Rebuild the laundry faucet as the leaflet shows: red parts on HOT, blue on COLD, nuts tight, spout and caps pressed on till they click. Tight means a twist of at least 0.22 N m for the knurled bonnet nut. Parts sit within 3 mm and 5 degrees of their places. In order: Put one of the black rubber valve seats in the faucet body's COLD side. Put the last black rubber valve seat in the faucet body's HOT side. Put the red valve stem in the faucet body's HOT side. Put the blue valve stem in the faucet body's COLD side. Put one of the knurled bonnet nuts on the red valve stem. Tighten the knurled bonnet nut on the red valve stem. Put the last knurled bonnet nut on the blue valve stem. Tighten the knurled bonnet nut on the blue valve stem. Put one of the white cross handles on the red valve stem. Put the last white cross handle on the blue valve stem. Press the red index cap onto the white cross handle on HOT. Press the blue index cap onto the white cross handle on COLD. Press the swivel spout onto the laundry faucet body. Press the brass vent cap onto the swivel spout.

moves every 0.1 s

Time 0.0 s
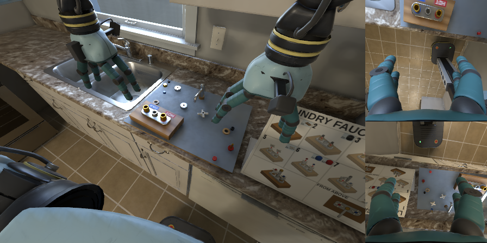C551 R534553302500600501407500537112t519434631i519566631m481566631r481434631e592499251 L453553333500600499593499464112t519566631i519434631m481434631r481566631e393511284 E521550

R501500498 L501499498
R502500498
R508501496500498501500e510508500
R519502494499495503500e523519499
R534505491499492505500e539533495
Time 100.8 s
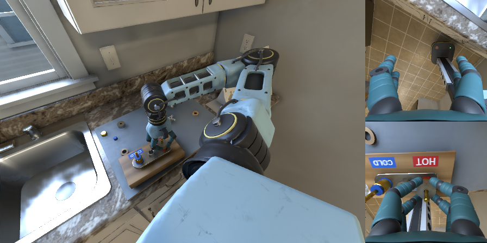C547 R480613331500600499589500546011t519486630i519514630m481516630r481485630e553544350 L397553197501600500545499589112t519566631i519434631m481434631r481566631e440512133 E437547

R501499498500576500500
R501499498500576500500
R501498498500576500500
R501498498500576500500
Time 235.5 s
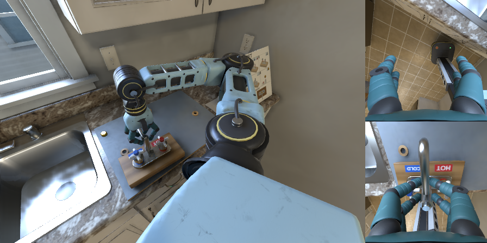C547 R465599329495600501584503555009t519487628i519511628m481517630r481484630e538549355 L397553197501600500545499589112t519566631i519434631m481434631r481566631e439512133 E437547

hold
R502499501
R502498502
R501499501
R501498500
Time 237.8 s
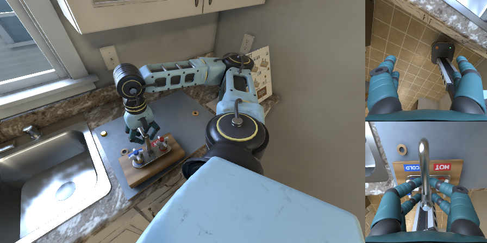C547 R466598329498600500584502555009t519487628i519512628m481517630r481484630e539549355 L397553197501600500545499589112t519566631i519434631m481434631r481566631e440512133 E437547

R505499495496499495500
R504499497
hold
hold
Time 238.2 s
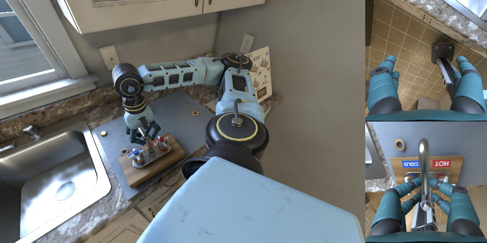C547 R467598328501600497583501555009t519487628i519512628m481517630r481484630e538549355 L397553197501600500545499589112t519566631i519434631m481434631r481566631e440512133 E437547

hold
R501500499
R501501499
R501502498
R501503499
R501505499
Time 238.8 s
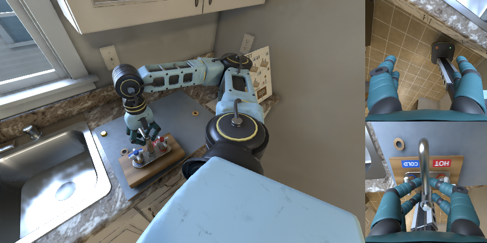C547 R467599328501600497583501555009t519487628i519512628m481517630r481484630e538549355 L397553197501600500545499589112t519566631i519434631m481434631r481566631e440512133 E437547

R501506499
R501506499
R501507499
R501507499
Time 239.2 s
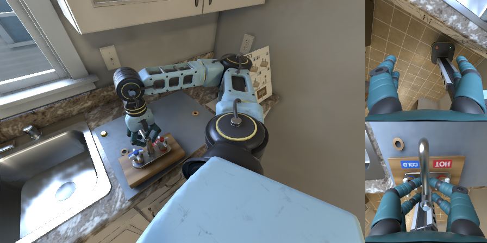C547 R467601328501600497583501555009t519487628i519512628m481517630r481484630e538550355 L397553197501600500545499589112t519566631i519434631m481434631r481566631e440512133 E437547

R502507499
R502506499
R501504499
R501502499
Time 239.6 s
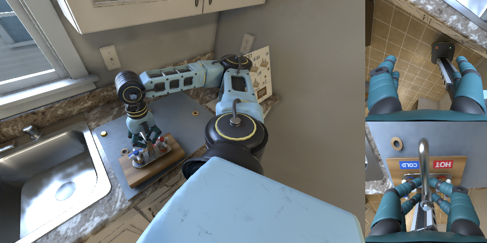C547 R467603328501600497583501555009t519487628i519511628m481518630r481484630e538550355 L397553197501600500545499589112t519566631i519434631m481434631r481566631e440512133 E437547

R501499499
hold
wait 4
R501500500t500519490i500470480m500464478r500535478
R501502500t500521488i500468477m500462475r500537475
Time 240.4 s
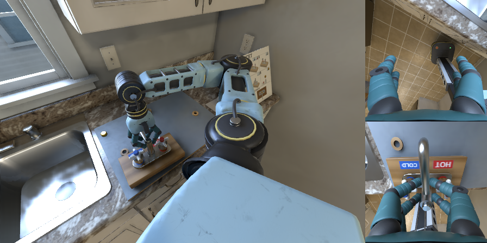C547 R467603328501600497583501555008t519487628i519511628m481517630r481484630e538550355 L397553197501600500545499589112t519566631i519434631m481434631r481566631e440512133 E437547

R501504500i500467477m500461474r500538475
R501506499
R500507499
hold
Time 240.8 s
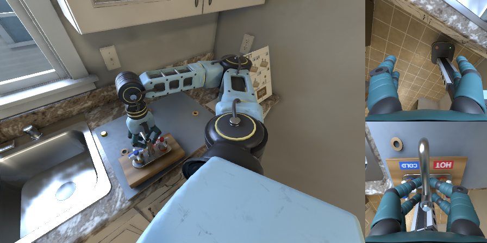C547 R467604328501600497583501555008t519487628i519511628m481517630r481484629e538550355 L397553197501600500545499589112t519566631i519434631m481434631r481566631e439512133 E437547

R501506499
hold
hold
R501504498
R502502498t500516492i500474484m500469483r500530483
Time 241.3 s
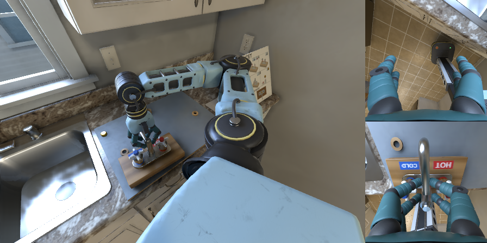C547 R467604329502600496583501555007t519488628i519511628m481517630r481484629e537550356 L397553197501600500545499589112t519566631i519434631m481434631r481566631e439512133 E437547

Rt500506498i500490496m500489496r500511496
Rt500499500i500501500m500501500r500499500
R502502498t500497500i500503500m500503500r500497500
Rt500495500i500504500m500504500r500495500
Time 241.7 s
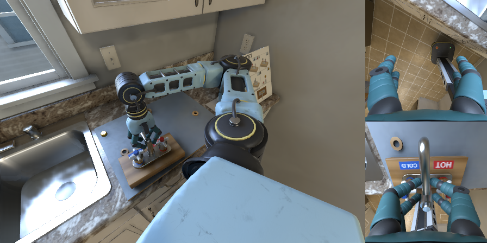C547 R467604328502600496583501555013t519485628i519514628m481520630r481481630e538550355 L397553197501600500545499589112t519566631i519434631m481434631r481566631e440512133 E437547

Rt500490502i500511502m500507501r500492501
Rt500491502i500511502m500507501
Rt500493502i500509502m500504501r500495501
Ri500505501
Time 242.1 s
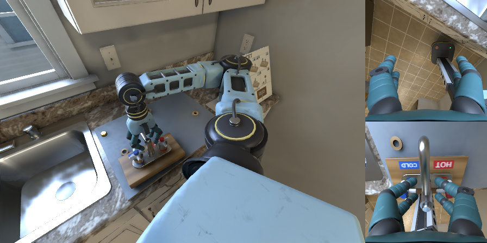C547 R467604328501600497583501555032t519476630i519524630m481526631r481475630e538550355 L397553197501600500545499589112t519566631i519434631m481434631r481566631e439512133 E437547

Rt500498501m500501500
R501497500i500502500
R501488500r500499500
R500476500t500504500i500496500m500495500r500504500
R499462500501500500500m500496500
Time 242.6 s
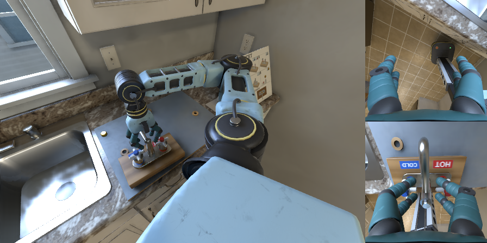C547 R467602328501600497583501555037t519474631i519527631m481527631r481474631e538550355 L397553197501600500545499589112t519566631i519434631m481434631r481566631e440512133 E437547

R494455502t500505500m500495500
R476465511502501501500i500496499m500496499r500503499
R455482522503501501500t500511497i500484495m500483495r500516495
R437501531502502501500t500504499i500494499m500494499r500506499
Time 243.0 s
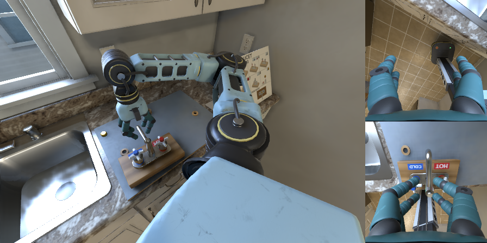C547 R461590331500600498584501555021t519481630i519518630m481518630r481481629e530549357 L397553197501600500545499589112t519566631i519434631m481434631r481566631e439512133 E437547

R429515535502502500500t500510497i500486496m500486496r500515496e438508501
R430528534501502500500t500495502i500507503m500507503r500493503e441510497
R434537533501502501500e447510494
R436544533502502501500
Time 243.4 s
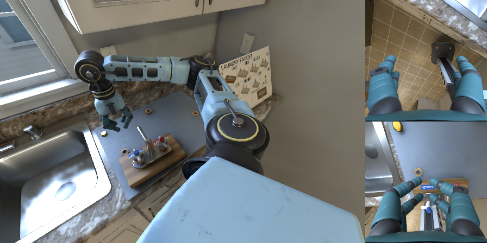C547 R439597341502600498585499553017t519482630i519516630m481516630r481484630e512552356 L397553197501600500545499589112t519566631i519434631m481434631r481566631e440512133 E437547

R436548534502502502500m500505501
R435550534502502502500
R436550533502502502500
R442546529502502502500
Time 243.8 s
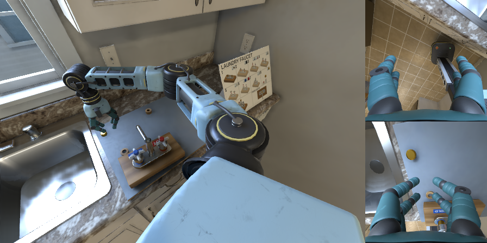C547 R419611352502600498586500551024t519480631i519520631m481520631r481480631e493556350 L397552197501600500545499589112t519566631i519434631m481434631r481566631e440512133 E437547

R450541524
R465535517
R479531511
R491522506
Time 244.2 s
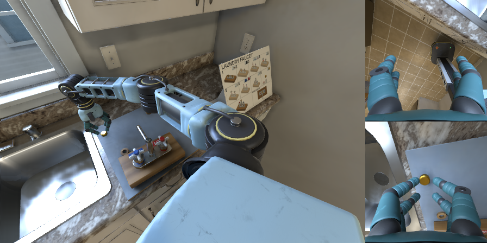C547 R406623358501600498587500550024t519480631i519520631m481521631r481480631e478559339 L398553197501600500545499589112t519566631i519434631m481434631r481566631e440512133 E437547

hold
hold
hold
hold
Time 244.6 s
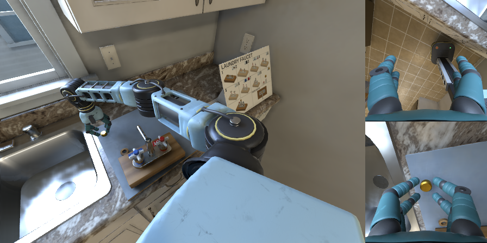C547 R404626359500600499587500550024t519480631i519520631m481521631r481480631e476560338 L397552197501600500545499589112t519566631i519434631m481434631r481566631e440512133 E437547

hold
hold
R502502498
R503506496500501500500
R503511496
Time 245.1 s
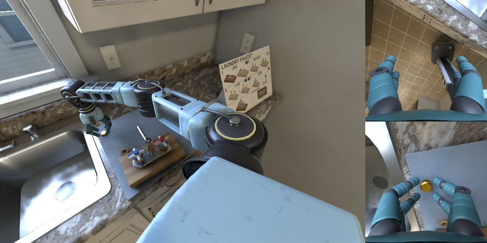C547 R404627358500600500587500550024t519480631i519520631m481521631r481480631e477561338 L397552197501600500545499589112t519566631i519434631m481434631r481566631e440512133 E437547

R503514497
R502511498
hold
hold
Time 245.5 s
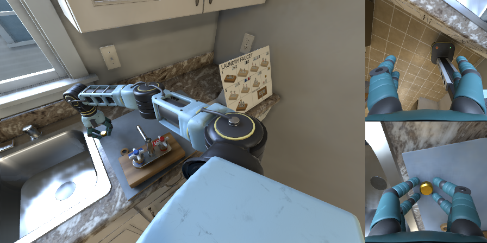C547 R404630358501600500587500549024t519480631i519520631m481521631r481480631e477562337 L397552197501600500545499589112t519566631i519434631m481434631r481566631e440512133 E437547

Rt500505500i500495500m500495500r500505500
hold
Rt500505500i500495500m500495500r500505500
R501501500t500505500i500495500m500495500r500505500
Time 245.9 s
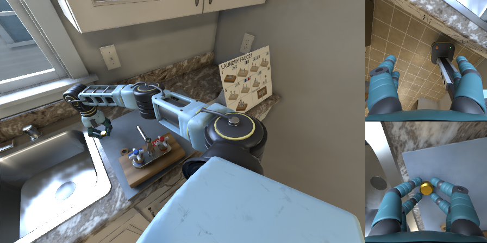C547 R404630358500600500587500549014t519485631i519516631m481516631r481484631e477563338 L397552197501600500545499589112t519566631i519434631m481434631r481566631e440512133 E437547

Rt500505500i500495500m500495500r500505500
Rt500505500i500495500m500495500r500505500
Rt500505500i500495500m500495500r500505500
Rt500505500i500495500m500495500r500505500
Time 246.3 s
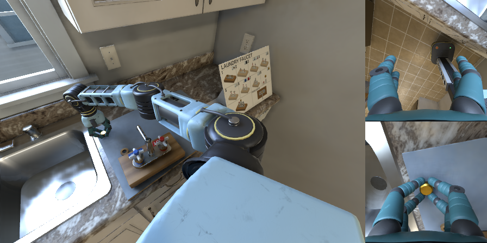C547 R404630358500600500587500549003t519491631i519511631m481511631r481490631e476562337 L397552197501600500545499589112t519566631i519434631m481434631r481566631e440512133 E437547

Rt500505500i500494500m500495500r500505500
Ri500494500m500494500r500500499
Rt500503498i500496498m500496498r500504498
R502500499t500508496i500489495m500489495r500512495
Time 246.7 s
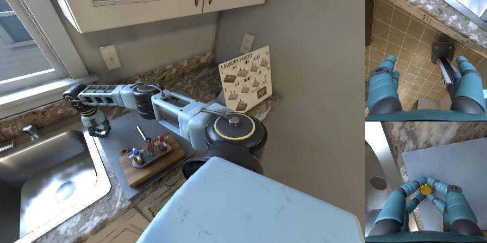C547 R404630358501600500587500549000t519494631i519508632m481508631r481491631e476562337 L397552197501600500545499589112t519566631i519434631m481434631r481566631e440512133 E437547

R504491498t500512494i500483491m500483491r500519492
R508479496t499512494i500482490m500483491r500518491
R523467489
R540460479
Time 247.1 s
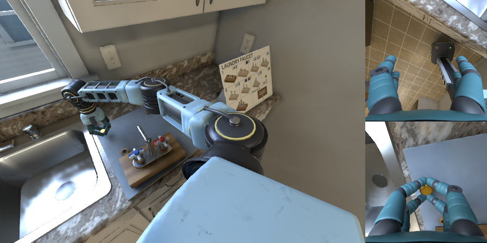C547 R408624356500600500587500549000t519496630i519507631m481506630r481494630e481561341 L398553197501600500545499589112t519566631i519434631m481434631r481566631e441512133 E437547

R557457471500501500500
R566456467
R570455465499502499500
R571454464
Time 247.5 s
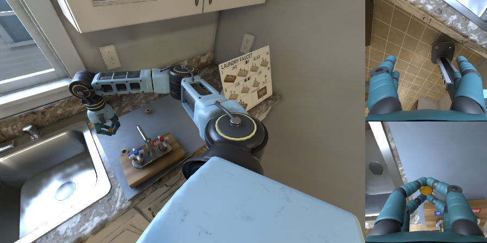C547 R427610346499600501588501548000t519496630i519507631m481506630r481495630e500557353 L397552197501600500545499589112t519566631i519434631m481434631r481566631e440512133 E437547

R572454463
R572454463499501498500
R573455463499502498500r500513493
R572457464
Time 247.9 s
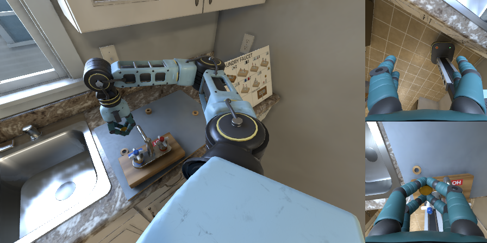C547 R449596335498600501588501547000t519496630i519507631m481505630r481496629e519552357 L397552197501600500545499589112t519566631i519434631m481434631r481566631e440512133 E437547

R569464465
R563474468499501498500
R548490475
R533504483498501498500
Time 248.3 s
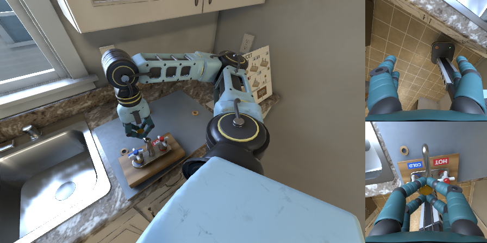C547 R466589326499600501589501546000t519496630i519507631m481505630r481496629e534548356 L397552197501600500545499589112t519566631i519434631m481434631r481566631e439512133 E437547

R518509491
hold
hold
hold
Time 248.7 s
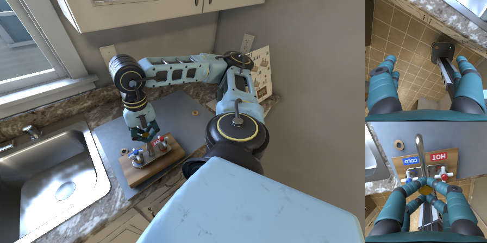C547 R469591325500600499589500545000t519496630i519507631m481505630r481496629e538548355 L397552197501600500545499589112t519566631i519434631m481434631r481566631e440512133 E437547

hold
hold
hold
R501499499
hold
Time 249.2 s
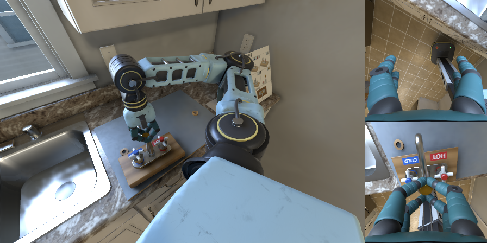C547 R470591325500600499589500545000t519496630i519507631m481505630r481496629e538548355 L397552197501600500545499589112t519566631i519434631m481434631r481566631e440512133 E437547

hold
R502500499
R502501499
R502503500
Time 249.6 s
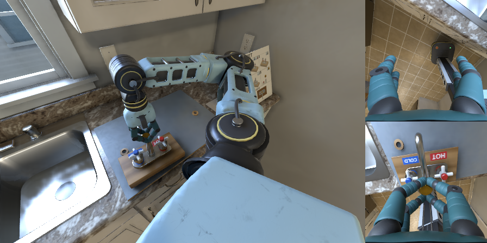C547 R470591324500600499589500545000t519496630i519507631m481505630r481496630e538548355 L397552197501600500545499589112t519566631i519434631m481434631r481566631e440512133 E437547

R502504500
R501505500
R501506499
R501506499
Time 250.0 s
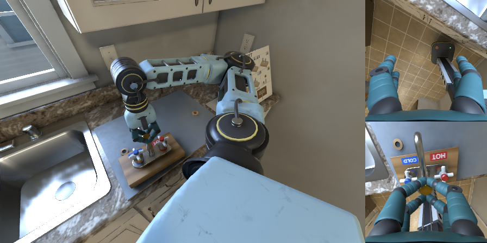C547 R470593324500600499589500545000t519496630i519507631m481505630r481496629e538548355 L397552197501600500545499589112t519566631i519434631m481434631r481566631e440512133 E437547

R501506499
R501505499
hold
Rr500515492
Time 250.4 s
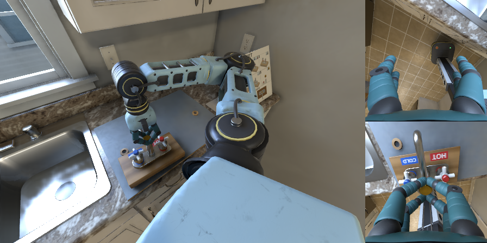C547 R470594324500600499589500545000t519496630i519507631m481505630r481495630e539549355 L397552197501600500545499589112t519566631i519434631m481434631r481566631e440512133 E437547

hold
hold
Rt499516491i500475485m500477486r500523486
R501501500t499519489i500471481m500473482r500527482
R501502499
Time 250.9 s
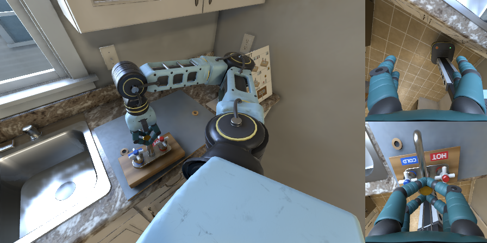C547 R470595324500600499589500545000t519498629i519505630m481505630r481495630e539549355 L397552197501600500545499589112t519566631i519434631m481434631r481566631e440512133 E437547

R501504499t499514492i500476485m500477485r500523485
R502505499t499515491i500474483m500474483r500526483
R502507499t499516490i500472481m500473482r500527482
hold
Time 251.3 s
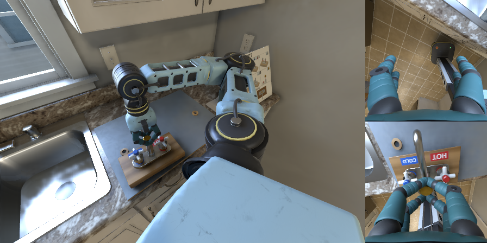C547 R470595324500600499589500545000t520499629i519505630m481505630r481495630e539549355 L397553197501600500545499589112t519566631i519434631m481434631r481566631e439512133 E437547

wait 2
R502503500
R502501500t499515491i500472481
Rt499507496i500481488m500482489r500518489
Rt499492501i500499497m500500498r500499498
Rt499482503i500513500m500514501r500486501
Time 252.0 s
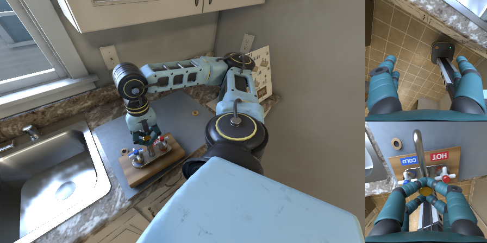C547 R470596324500600499589500545000t520496628i519505629m481506629r481493629e539549355 L397552197501600500545499589112t519566631i519434631m481434631r481566631e440512133 E437547

Rt499481503i500516501m500515501r500485501
R501500499t499484502i500517502m500514502r500485502
Rt499493501i500509501m500507501r500492501
Rt500499500i500503500r500497500
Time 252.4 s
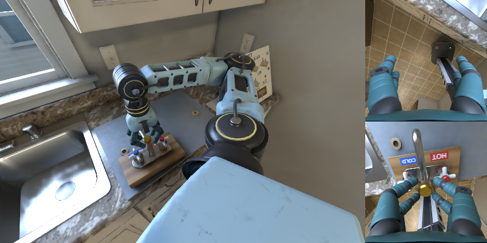C547 R470596324500600499589500545028t518478631i519522631m481520631r481479631e539549355 L397552197501600500545499589112t519566631i519434631m481434631r481566631e440512133 E437547

R501498499i500499500
R502489499i500499500r500501500
R501478497t500494500i500506500m500507500r500494500
R495470487t500482500i500519500m500519500r500482500e480494503
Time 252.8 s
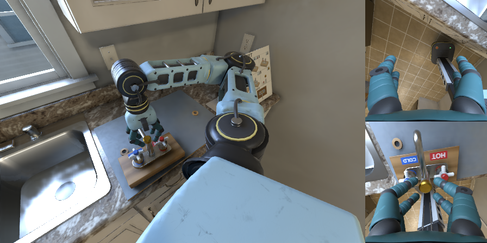C547 R470592324500600499589500545033t519475631i519524631m481524631r481476631e539548355 L397552197501600500545499589112t519566631i519434631m481434631r481566631e440512133 E437547

R486469474t500480500i500521500m500521500r500479500e462493507 Le499498500
R477475461r500484500
R471483454
R473490456
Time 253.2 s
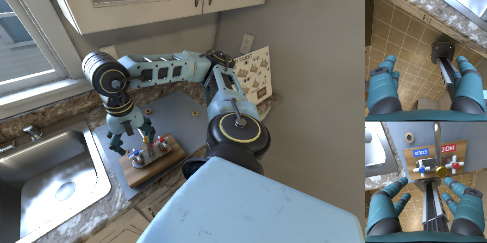C547 R463585313500600500589500545068t519458631i519542631m481542631r481458631e524548357 L397553197501600500545500589112t519566631i519434631m481434631r481566631e439512133 E437547

R479494464500500500500
R488496477
hold
R499499495
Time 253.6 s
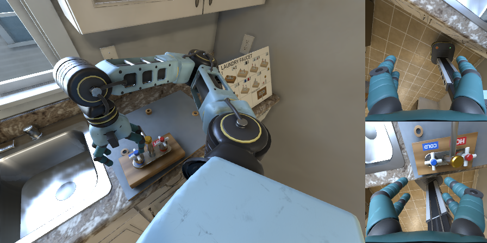C547 R459584305501600500589500545069t519458631i519543631m481543631r481457631e512547356 L397553197501600500545499589112t519566631i519434631m481434631r481566631e440512133 E437547

hold
hold
hold
hold
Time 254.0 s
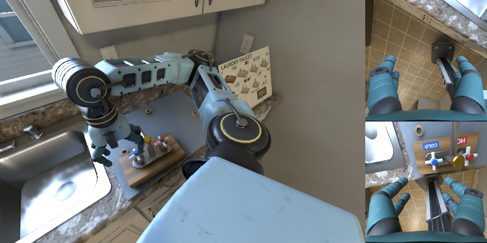C547 R459584305500600500589500545069t519458631i519543631m481543631r481457631e511547356 L397553197501600500545499589112t519566631i519434631m481434631r481566631e440512133 E437547

hold
hold
hold
hold
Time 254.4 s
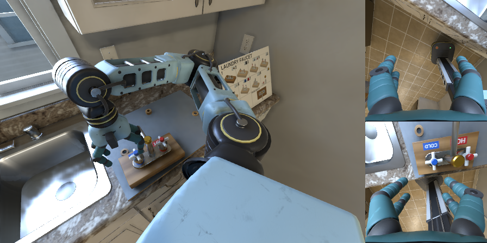C547 R459584305500600500589500545069t519458631i519543631m481543631r481457631e511547356 L397553197501600500545499589112t519566631i519434631m481434631r481566631e440512133 E437547

done
